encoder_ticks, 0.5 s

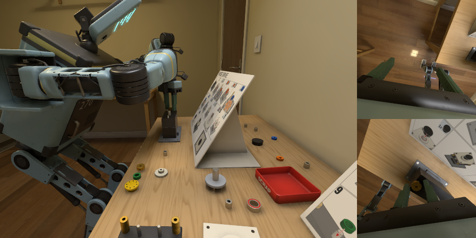R joints 120 13 -77 95 -93 102 32, 485 -4 113, 0 1 -100, 76 -65 -1, 36. L joints 137 66 -73 108 105 -115 47, 448 363 248, 0 0 -100, 0 -100 0, 110. Torso joints 298. Base. Camera 570 -757 297, -6 95 -30, 100 5 -5
3411,2194,1176,3130,993,3214,2417,36,3608,2796,1214,3280,3247,738,2581,110,298,0,0,2048

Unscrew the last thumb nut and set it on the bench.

3412,2190,1174,3126,993,3217,2417,21,3608,2796,1214,3280,3247,738,2581,110,298,0,0,2048
